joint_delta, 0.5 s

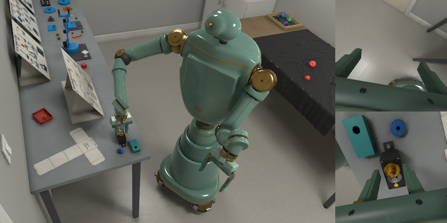R joints 59 53 -80 96 91 -87 11, 439 -299 80, 0 0 -100, 86 -50 0, 43. L joints 34 -11 19 116 65 -159 36, 504 272 263, 46 -12 -88, -25 -97 0, 110. Torso joints 383. Base. Camera 1190 432 1280, -61 -37 -70, -58 81 9

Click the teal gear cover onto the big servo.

R529488494553525447579521 L500501500499500501500500 B500500500
